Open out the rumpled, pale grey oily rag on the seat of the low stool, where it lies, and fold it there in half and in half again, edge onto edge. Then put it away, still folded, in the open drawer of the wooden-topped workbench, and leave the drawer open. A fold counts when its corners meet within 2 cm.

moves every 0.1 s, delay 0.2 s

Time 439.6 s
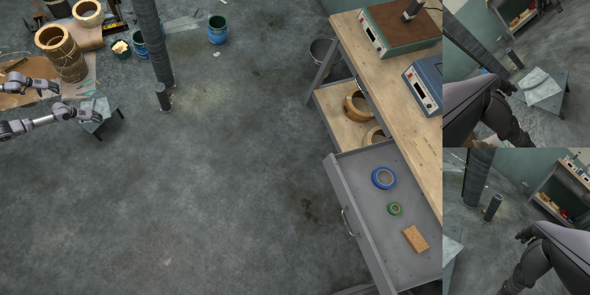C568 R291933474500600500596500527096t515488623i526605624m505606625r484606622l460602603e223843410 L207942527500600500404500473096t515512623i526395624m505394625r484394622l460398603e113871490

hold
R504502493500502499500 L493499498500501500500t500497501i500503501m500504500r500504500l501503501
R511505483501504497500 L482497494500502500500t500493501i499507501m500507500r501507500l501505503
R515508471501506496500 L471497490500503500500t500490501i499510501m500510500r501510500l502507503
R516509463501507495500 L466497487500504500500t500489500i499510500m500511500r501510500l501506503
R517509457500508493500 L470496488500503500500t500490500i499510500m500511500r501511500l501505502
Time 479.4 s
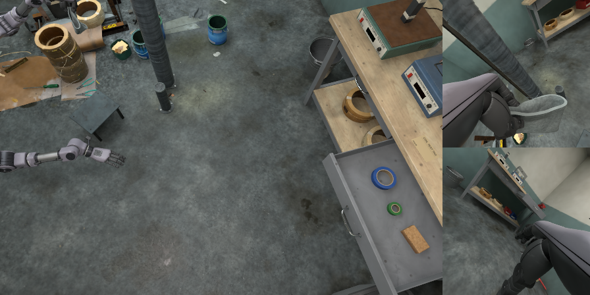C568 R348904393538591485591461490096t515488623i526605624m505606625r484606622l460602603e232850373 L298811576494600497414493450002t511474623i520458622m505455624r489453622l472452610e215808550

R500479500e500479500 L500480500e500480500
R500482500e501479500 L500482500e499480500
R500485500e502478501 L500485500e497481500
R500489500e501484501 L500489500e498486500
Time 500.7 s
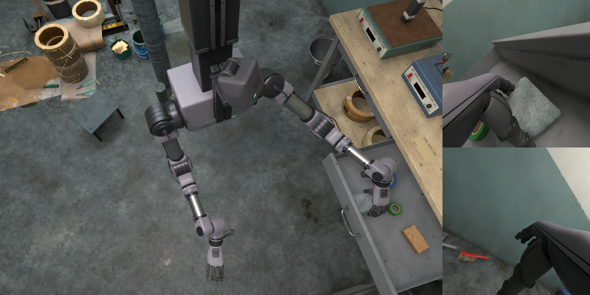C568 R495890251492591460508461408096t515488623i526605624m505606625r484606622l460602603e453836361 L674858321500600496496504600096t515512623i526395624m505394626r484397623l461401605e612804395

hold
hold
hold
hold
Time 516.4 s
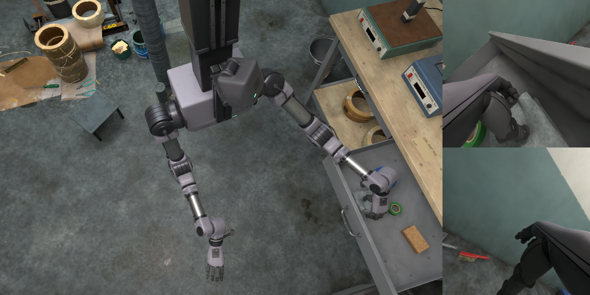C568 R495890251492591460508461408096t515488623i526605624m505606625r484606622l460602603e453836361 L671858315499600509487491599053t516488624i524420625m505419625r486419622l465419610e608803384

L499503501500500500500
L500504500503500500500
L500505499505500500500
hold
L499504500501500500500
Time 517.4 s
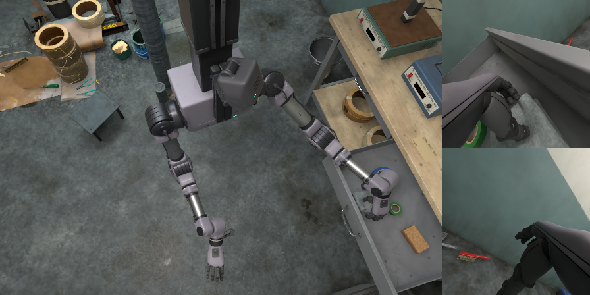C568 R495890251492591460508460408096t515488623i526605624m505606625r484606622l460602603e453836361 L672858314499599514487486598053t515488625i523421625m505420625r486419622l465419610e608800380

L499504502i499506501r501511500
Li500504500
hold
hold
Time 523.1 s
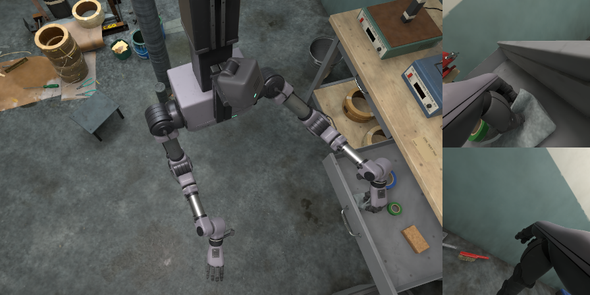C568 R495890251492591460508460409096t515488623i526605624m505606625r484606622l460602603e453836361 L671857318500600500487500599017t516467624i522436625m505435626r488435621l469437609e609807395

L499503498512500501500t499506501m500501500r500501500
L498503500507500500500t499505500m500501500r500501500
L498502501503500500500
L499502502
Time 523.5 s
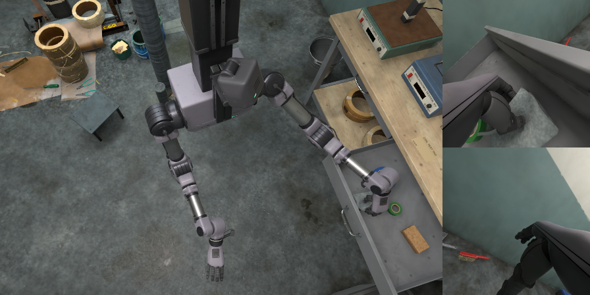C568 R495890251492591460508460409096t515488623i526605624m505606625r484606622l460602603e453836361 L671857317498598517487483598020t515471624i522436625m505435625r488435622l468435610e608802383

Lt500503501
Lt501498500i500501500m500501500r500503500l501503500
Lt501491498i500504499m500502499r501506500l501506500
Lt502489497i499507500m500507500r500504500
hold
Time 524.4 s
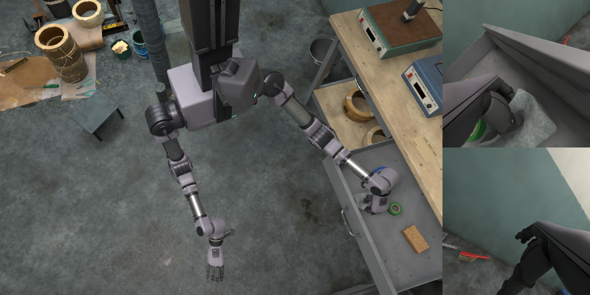C568 R495890251492591460508460408096t515488623i526605624m505606625r484606622l460602603e453836361 L671857318498598519487481597009t516466623i521442626m505442626r488440622l469440610e608801382

hold
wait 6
L499503501502500500500
L499503502504500501500
L498504503504500501500
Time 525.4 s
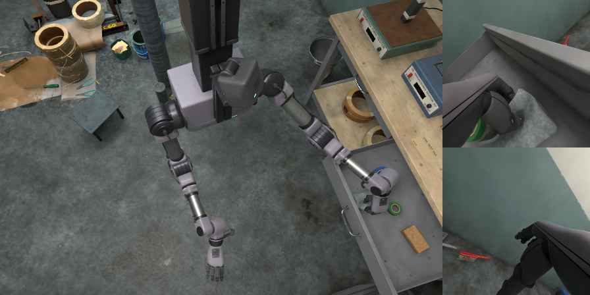C568 R495890251492591460508461408096t515488623i526605624m505606625r484606622l460602603e453836361 L671857318498598519487481597009t516466623i521441626m505442626r488440622l469441610e608801381

L498504503504500501500
hold
L498504503
hold
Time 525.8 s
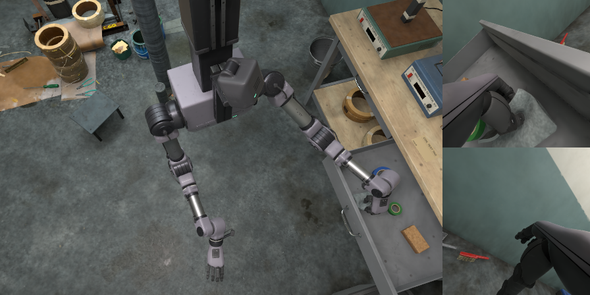C568 R495890251492591460508460409096t515488623i526605624m505606625r484606622l460602603e453836361 L671857318497597524487476596009t516466622i521442626m505442625r488440622l469441610e608799378

hold
hold
Lt497514502
Lt496523502
hold
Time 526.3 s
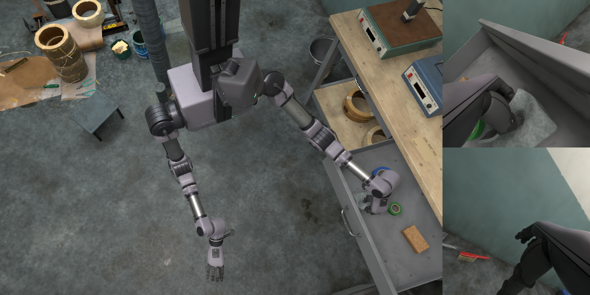C568 R495890251492591460508460408096t515488623i526605624m505606625r484606622l460602603e453836361 L671857318497597524487476596009t516466623i521442626m505442625r488440622l469441610e608799378

hold
hold
hold
hold
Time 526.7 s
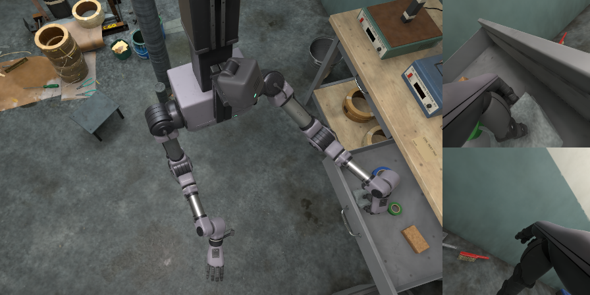C568 R495890251492591460508460408096t515488623i526605624m505606625r484606622l460602603e453836361 L671858319497597524487475596027t512486624i521444625m505444625r488440622l469441610e608799378

hold
hold
Lt499507500
Lt498513500
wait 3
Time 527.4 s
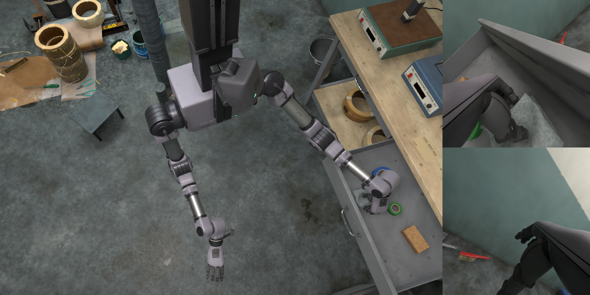C568 R495890251492591460508460408096t515488623i526605624m505606625r484606622l460602603e453836361 L671858319497597524487475596036t511495625i521444625m505444625r488440622l469441610e608799378

hold
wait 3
L500500502494500499500
L500498502489500498500
L500496503488500498500
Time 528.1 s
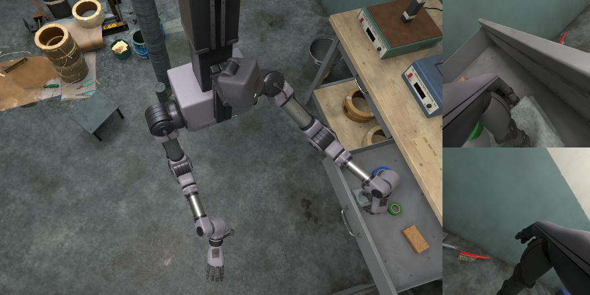C568 R495890251492591460508460408096t515488623i526605624m505606625r484606622l460602603e453836361 L671858318497597523487476596041t510500624i521444625m505444625r488440622l469441610e608801381

L500496501489500499500
L500497500493500500500
L500499500497500500500
hold
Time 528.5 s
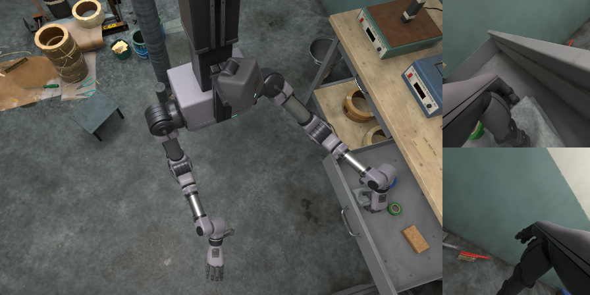C568 R495890251492591460508461408096t515488623i526605624m505606625r484606622l460602603e453836361 L671856319499600508487492599042t510500624i521443625m505444625r488440622l469441610e609806391

hold
Li501492500m500492500r499491500l498492500
Li501491500m500490499r499488500l497484501
Li501491500m500489500r499488500l497484501
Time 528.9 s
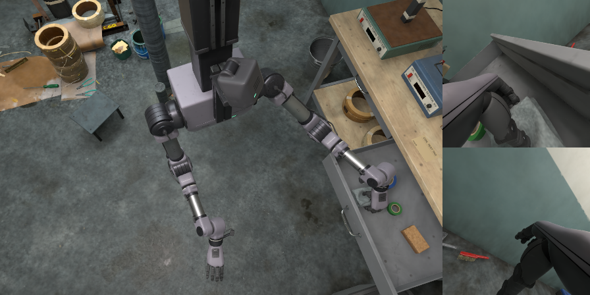C568 R495890251492591460508461408096t515488623i526605624m505606625r484606622l460602603e453836361 L671856319499600506487494599043t510501624i521443625m505443625r488440622l469440610e609806392

Li501488501m500487501r499486500l497485499
Li501487500m500486501r499488500l498490499
Li501487500m500487500
Li501491500
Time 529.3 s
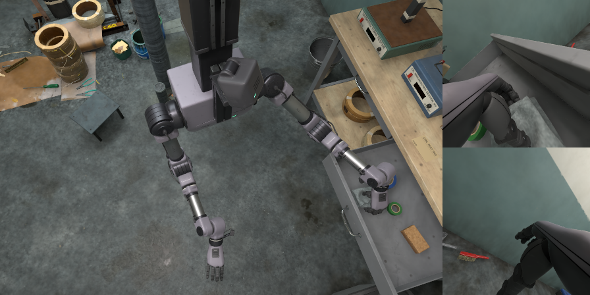C568 R495890251492591460508461408096t515488623i526605624m505606625r484606622l460602603e453836361 L671856319499600506487494599057t510501624i523429626m505428625r486422622l465421610e609806392

Lm500496500
Li500498500
hold
hold
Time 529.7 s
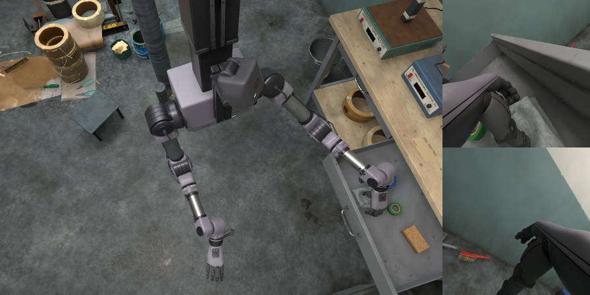C568 R495890251492591460508461408096t515488623i526605624m505606625r484606622l460602603e453836361 L671856319499600506487494599069t510501624i524418626m505417625r486417622l464416610e609806392

L500492500
L500483500
L501473502
L502465504499499500500
L504460509499497500500
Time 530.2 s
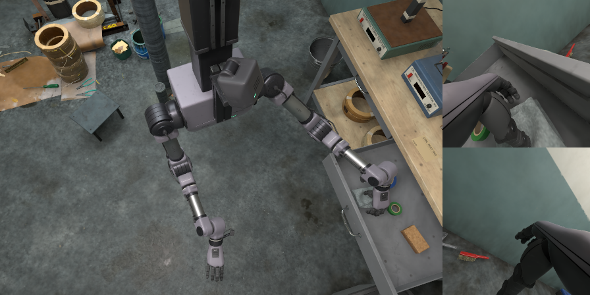C568 R495890251492591460508461408096t515488623i526605624m505606625r484606622l460602603e453836361 L671849319499600506487494599068t510501624i524418626m505417625r486417622l464416610e610806393

L506458513499495500500
L506458514498495500500
L506459514497495500500
L506460513498495500500
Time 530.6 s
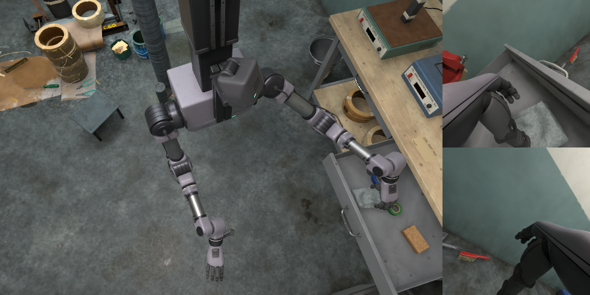C568 R495890251492591460508461408096t515488623i526605624m505606625r484606622l460602603e453836361 L673831323500600504481496598068t510501624i524418626m505417625r486417622l464416610e615802402

L506461512498496500500
L505467511498497500500
L504476509499497500500
L502488504
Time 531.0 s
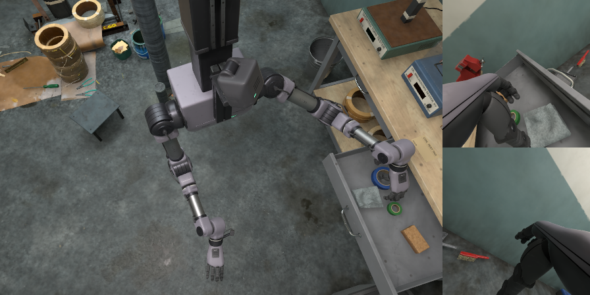C568 R495890251492591460508461408096t515488623i526605624m505606625r484606622l460602603e453836361 L675815329501600500475500597068t510501624i524418626m505417625r486417622l464416610e621796409

hold
L499500500
hold
hold
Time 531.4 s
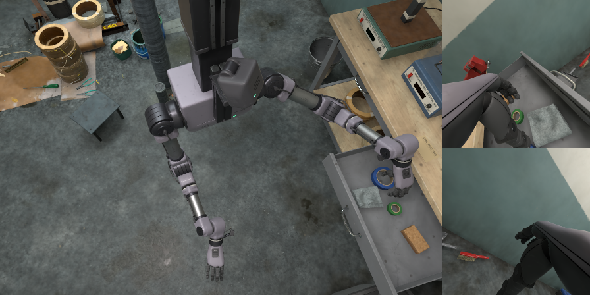C568 R495890251492591460508460408096t515488623i526605624m505606625r484606622l460602603e453836361 L676812330500600500473500596068t510501624i524418626m505417625r486417622l464416610e622794410

L501512496502502500500
L501524491505503500500
L500530488507504499500
L500530488507505498500
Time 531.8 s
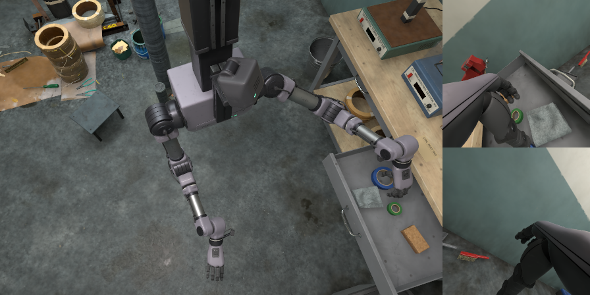C568 R495890251492591460508461408096t515488623i526605624m505606625r484606622l460602603e453836361 L676817328500600504475496597068t510501624i524418626m505417625r486417622l464416610e620796406

L500532489507505499500
L500533489507504499500
L501532489507504498500
L501532489507505498500
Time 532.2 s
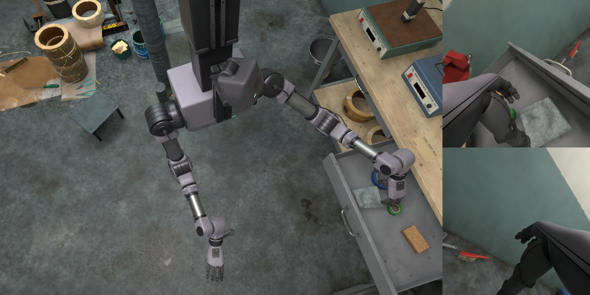C568 R495890251492591460508460409096t515488623i526605624m505606625r484606622l460602603e453836361 L676831324502599514482486597068t510501624i524418626m505417625r486417622l464416610e615799393

L500533489507505499500
L500532490507504498500
L500531494
L500529497502501499500
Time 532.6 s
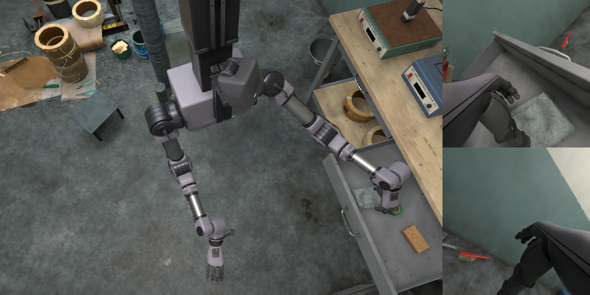C568 R495890251492591460508460409096t515488623i526605624m505606625r484606622l460602603e453836361 L677845320505597524488477596068t510501624i524418626m505417625r486417622l464416610e610797380

L500524500
L500517500
L501509500
hold
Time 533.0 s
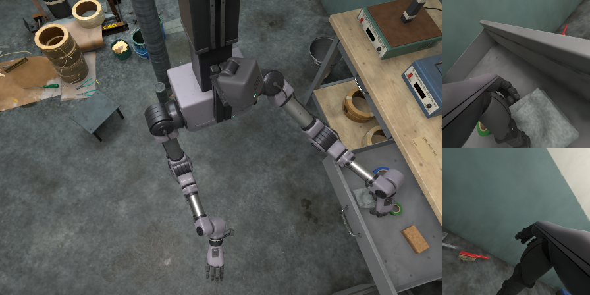C568 R495890251492591460508460408096t515488623i526605624m505606625r484606622l460602603e453836361 L677855319506596526489475596068t510501624i524418626m505417625r486417622l464416610e608796376

L500500500i500499500
Li500498499
hold
Li499507500m500508500r501508500l501505500
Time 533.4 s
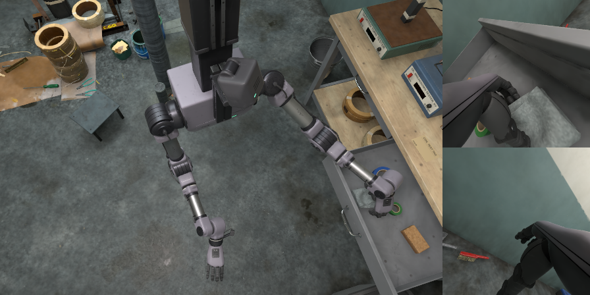C568 R495890251492591460508461408096t515488623i526605624m505606625r484606622l460602603e453836361 L677856319506596526489475596068t510501624i524417625m505417625r486417622l464416610e608796376

Li499512501m500513501r501514500l502511501
Li499512501m500513500r501513500l502511500
Li499511500m500510500r501510500l502510500
Lm500505499l501506499
hold
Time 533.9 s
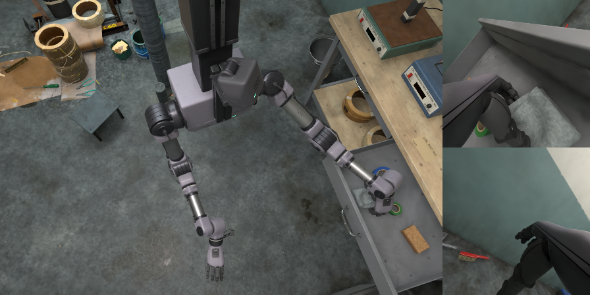C568 R495890251492591460508461408096t515488623i526605624m505606625r484606622l460602603e453836361 L677856319506596526489475596056t510501624i523428626m505430626r487430622l467427610e608796376

hold
hold
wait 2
L501496502494500499500
L501491504488500499500
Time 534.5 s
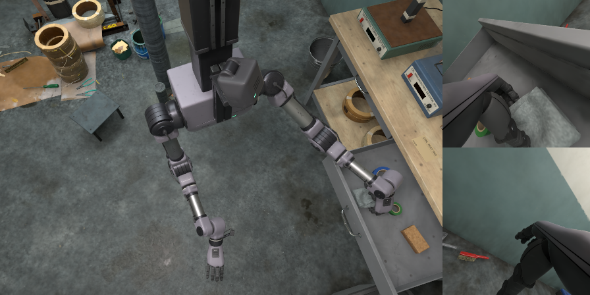C568 R495890251492591460508461408096t515488623i526605624m505606625r484606622l460602603e453836361 L677856319506596526489475596051t510500624i522434626m505434625r488434622l468432609e608796376

L500490509485500499500
L499490510484500498500
L498491510485500498500
L498493507489500499500
